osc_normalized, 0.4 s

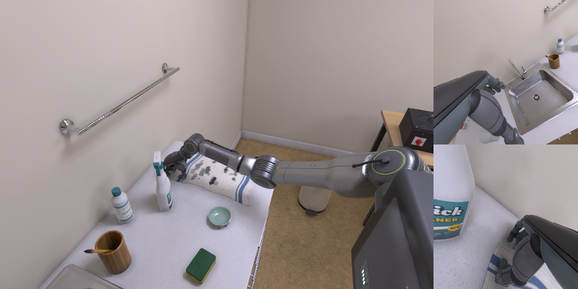R 846 -446 -2, 0 0 -100, 100 5 0, 25, tips 19 26 129, 19 86 130, 7 52 87, -12 48 78, -25 47 71. L 443 407 511, 0 0 -100, -100 0 0, 114, tips 18 13 147, 25 -124 148, 5 -124 149, -15 -125 145, -33 -123 122. Camera 334 266 822, 30 -75 -59, -93 -37 -1

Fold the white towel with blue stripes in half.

[0.001, 0.001, -0.006, 0.003, 0.005, 0.001, 0.49, 0.007, -0.002, -0.010, 0.003, -0.001, -0.006, 0.000, 0.000, 0.000, 0.000, 0.000, 0.000, 0.000, 0.000, 0.000, 0.000, 0.000, 0.000, 0.000, 0.000, 0.000, -1.00, 0.000, 0.000, 0.000, 0.000, 0.000, 0.000, 0.000, 0.000, 0.000, 0.000, 0.000, 0.000, 0.000, 0.000, 0.000]
